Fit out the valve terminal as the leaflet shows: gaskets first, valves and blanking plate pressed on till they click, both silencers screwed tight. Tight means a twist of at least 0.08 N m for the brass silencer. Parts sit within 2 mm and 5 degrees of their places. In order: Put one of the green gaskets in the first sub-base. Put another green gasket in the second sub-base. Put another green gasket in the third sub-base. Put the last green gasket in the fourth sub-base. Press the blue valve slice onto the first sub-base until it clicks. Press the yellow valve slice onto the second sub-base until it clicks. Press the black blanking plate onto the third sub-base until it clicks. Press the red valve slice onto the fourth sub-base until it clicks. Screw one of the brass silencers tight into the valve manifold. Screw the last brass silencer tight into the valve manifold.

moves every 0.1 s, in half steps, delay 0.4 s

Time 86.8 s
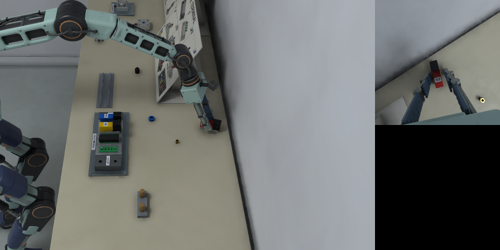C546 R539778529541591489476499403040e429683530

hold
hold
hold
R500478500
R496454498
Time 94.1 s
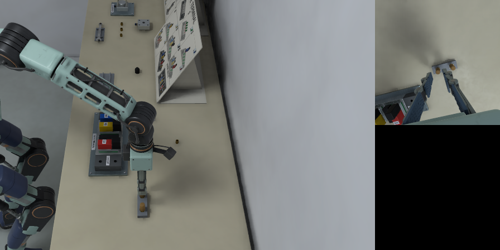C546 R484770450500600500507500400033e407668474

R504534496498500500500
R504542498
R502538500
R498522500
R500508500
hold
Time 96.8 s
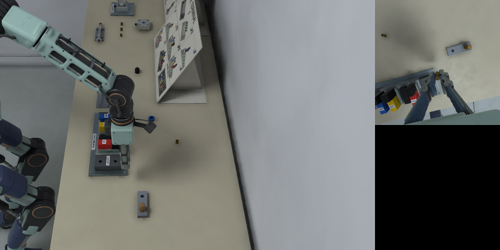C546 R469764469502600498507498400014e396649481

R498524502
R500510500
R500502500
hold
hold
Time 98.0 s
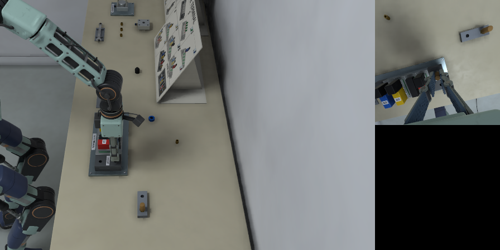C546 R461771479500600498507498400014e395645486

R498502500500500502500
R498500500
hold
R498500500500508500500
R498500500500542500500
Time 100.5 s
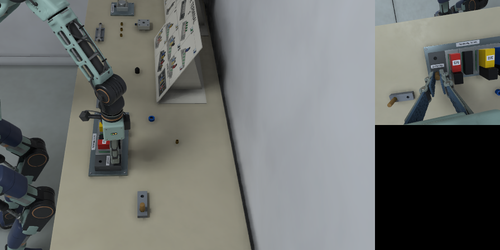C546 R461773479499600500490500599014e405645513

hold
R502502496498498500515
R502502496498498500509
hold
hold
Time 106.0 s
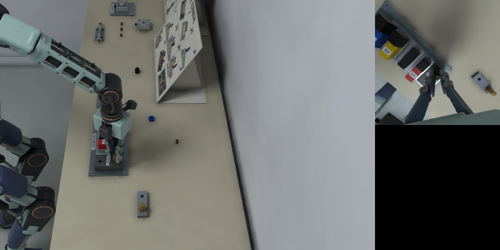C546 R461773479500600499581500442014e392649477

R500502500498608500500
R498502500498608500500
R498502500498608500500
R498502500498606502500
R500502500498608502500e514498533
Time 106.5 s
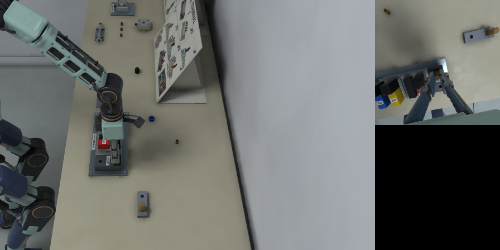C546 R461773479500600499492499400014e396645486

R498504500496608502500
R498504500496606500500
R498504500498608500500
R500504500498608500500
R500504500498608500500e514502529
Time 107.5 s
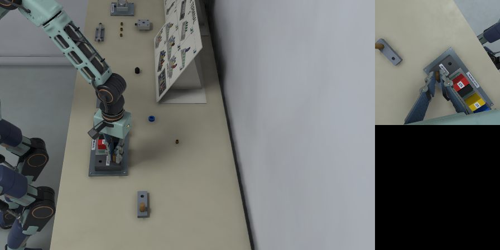C546 R461773479499600499414499551014e403644505

R500504498496606500500
R500504498498600500500
R500504498498564500500
R500504498498524500500
hold
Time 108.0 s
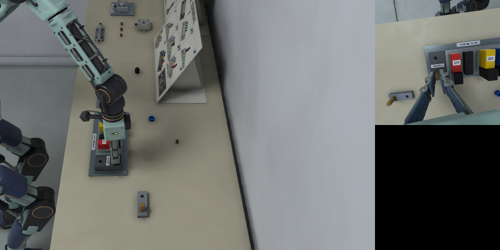C546 R461773480499600499488500599014e406645512

hold
R500504498498498500515
R500504498498498500509
hold
hold
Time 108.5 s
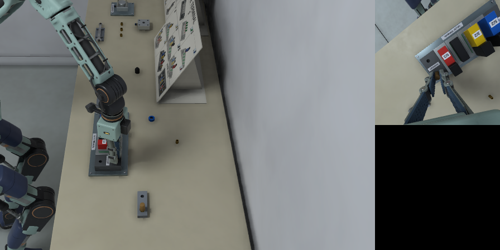C546 R461773480499600500527500596014e407645516

R500500500500492500500
R500500500500454502500
R500500500500414502500
R500500500502396500500
R500500500502390500500
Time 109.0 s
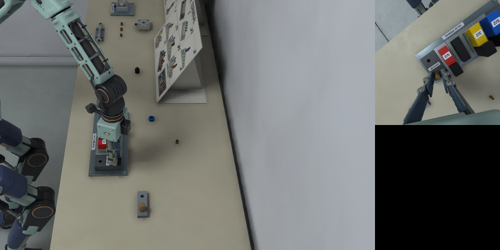C546 R461774479499600499526501597023e407646517

R500498500502390500500e486494461
R500498500502392502500
R500500500502390502500
R502500502502392500500
R500500500502394500500
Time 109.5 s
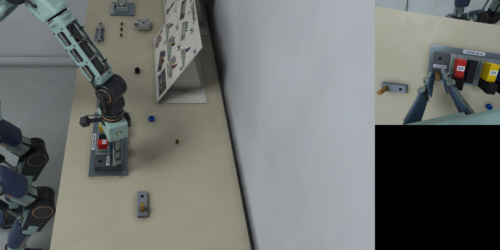C546 R461774479499600498438500578023e404644509

R498500500502394500500e486500461
R500500500502394502500
R500500500502392502500
R500500502502392500500
R500500500502390500500
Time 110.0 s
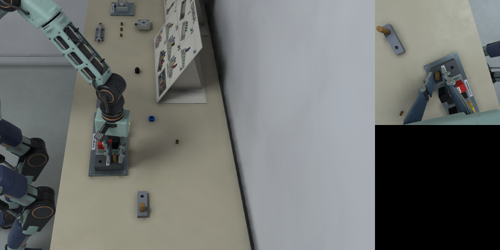C546 R461773479499600498400499498023e402644502

R500500500502392500500e486508461
R500500500502392500500
R500500500502394500500
R500500502500392500500
R500500500500392500500
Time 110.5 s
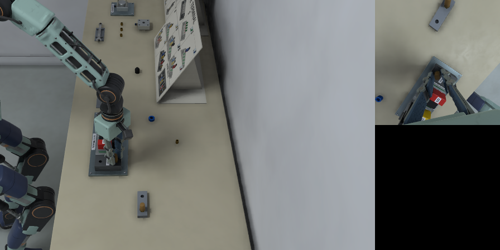C546 R461773479499600498450498414023e398644492

R500500500502392502500e487516459
R500500500502390502500
R500500500502392500500
R500500500502392500500
R500500500502390500500e488522461
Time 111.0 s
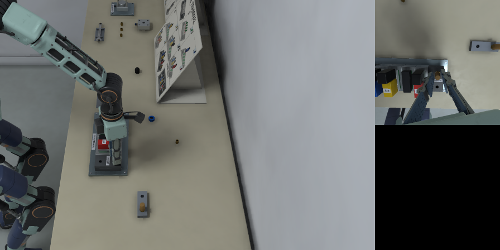C546 R461773479500600498546498411023e395647483

R500500500502392500500
R500500500500394500500
R500500500500392500500
R500500500502400500500e488526465
R500500500502436500500
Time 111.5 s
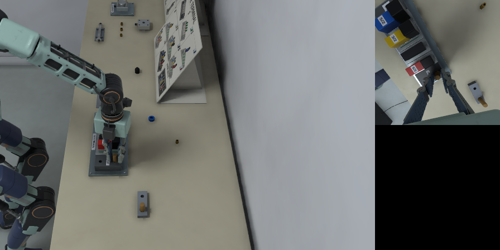C546 R461773479499600499600501493023e391652473

hold
hold
R500500500500500500477
hold
hold
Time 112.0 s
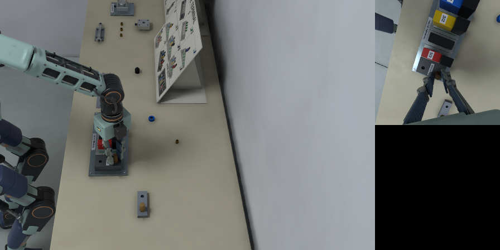C546 R461773479499600499575501566023e389658465

hold
hold
hold
R500500500500508500500
R500500500500546500500
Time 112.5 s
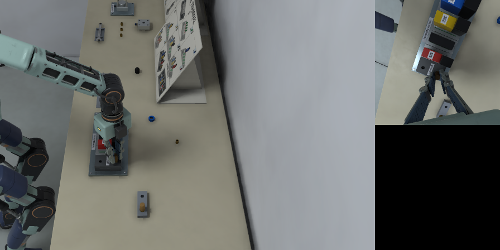C546 R461773479499600499575502566015e389658465

R500500500500586500500
R500500500498604500500e508476532
R500500500498608500500
R500502500498608500500
R500502500498608500500
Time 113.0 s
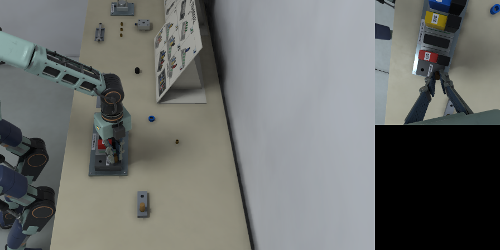C546 R461773479499600499589501546014e389657466

R500502500498608500500e512482535
R500502500498608500500
R500502500498608500500
R500502500498610502500
R500502500498608502500e514490535
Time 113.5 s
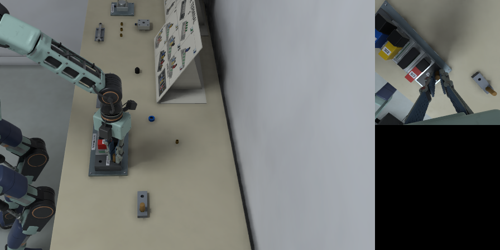C546 R461773479500600499581500441014e392649477

R500502500498608500500
R498504500498608500500
R498504500496608500500
R498504500496608500500e514494533
R498504500498608500500
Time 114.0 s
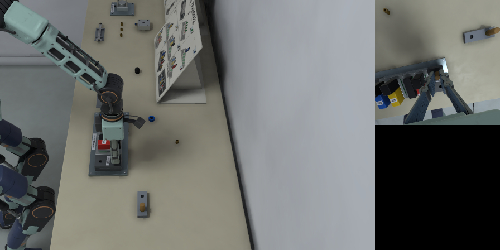C546 R461773479499600499503499400014e395646485

R498504500500608500500
R500504500498608502500
R500504500498606502500
R498504500498608500500
R498504500498608500500
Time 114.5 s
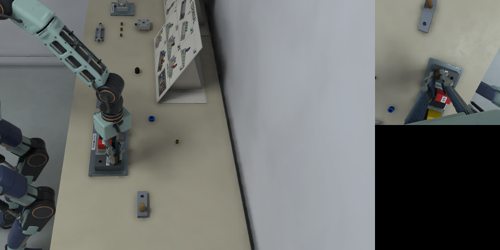C546 R461773479500600498411499454014e399644496

R500504500498608500500e514502531
R500504500498610500500
R500504498498608500500
R500504498496608500500
R500504498496606500500e512506533
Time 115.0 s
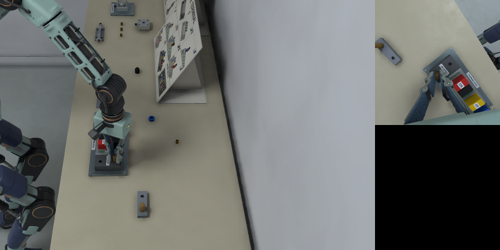C546 R461773479499600499409499542014e402644503

R500504498496608500500
R500504498498602500500
R500504498498564500500
R500504498498522500500
hold
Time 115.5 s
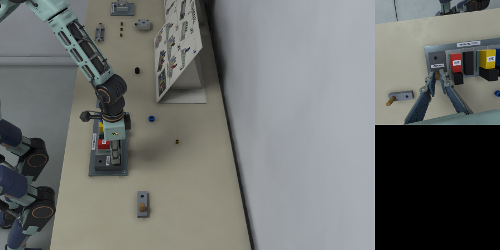C546 R461773480499600500487500599014e406645512

hold
R500504498498498500514
R500504498498498500511
hold
hold
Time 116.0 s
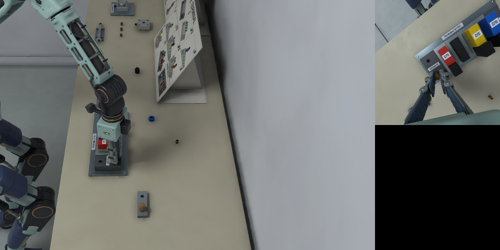C546 R461773480499600500527500596014e407646516

R500500500500476502500
R500500500500432502500
R500500500502402500500
R500500500502392500500e486492461
R500500500502390500500
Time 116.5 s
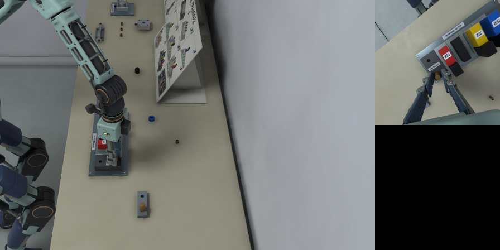C546 R461774479499600499519501598026e407646516

R500500500502390500500
R500500500502394500500
R500500500502392502500
R500500500500392502500
R500500502502390500500e486500463
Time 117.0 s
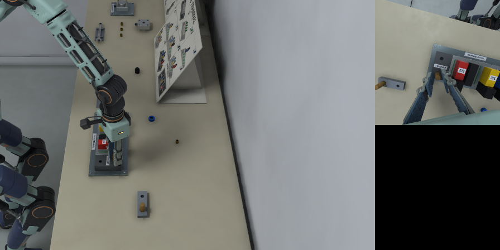C546 R461774479499600499430500571026e404644507

R500498502502392500500
R500498498502394500500
R500500500502394500500
R500502500502394502500e488506461
R500500500502390502500
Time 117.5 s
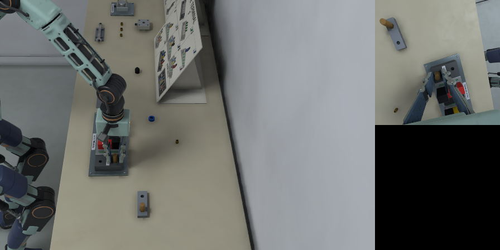C546 R461774479499600498401498487026e401644500

R500500500502390500500
R500500502502392500500
R500500502502394500500
R500500500502392500500e486512461
R500500498500392500500
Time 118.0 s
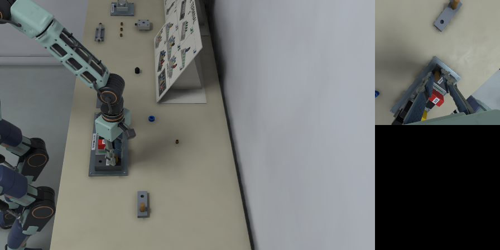C546 R461774479499600498458498409026e398645491

R500500500500392500500
R500500502502392500500
R500500500502392500500e485520459
R500500500502392500500
R500500500502392500500
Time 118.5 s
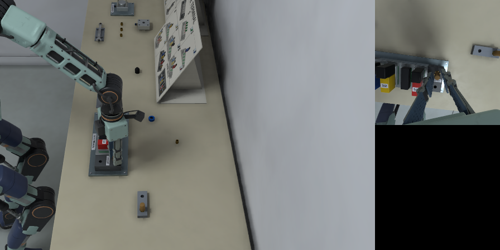C546 R461774479500600498555499416026e394648481

R500500500500390500500
R500500500500390500500e490526465
R500500502502394500500
R500502500502416500500
R500504500500458500500
